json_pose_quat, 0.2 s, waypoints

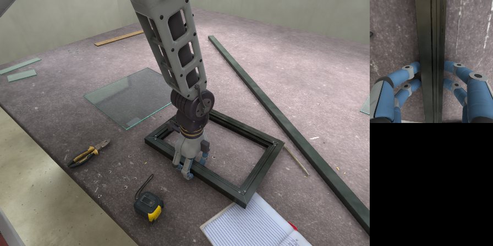R 747 -113 16, 4 -1 -100, 100 0 4, 38, tips 18 -26 146, 18 28 147, -18 28 147, -18 -29 146. Camera 414 -342 549, 59 46 -67, 62 -78 1
{"arm": {"position": [0.747, -0.113, 0.016], "rotation": [0.015, 0.709, 0.705, 0.010], "gripper": 0.038, "thumb": [0.018, -0.026, 0.146], "index": [0.018, 0.028, 0.147], "middle": [-0.018, 0.028, 0.147], "ring": [-0.018, -0.029, 0.146]}}

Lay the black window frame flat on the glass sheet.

{"arm": {"position": [0.747, -0.113, 0.013], "rotation": [0.015, 0.708, 0.705, 0.012], "gripper": 0.034, "thumb": [0.018, -0.022, 0.147], "index": [0.018, 0.028, 0.146], "middle": [-0.018, 0.028, 0.146], "ring": [-0.018, -0.022, 0.146]}}
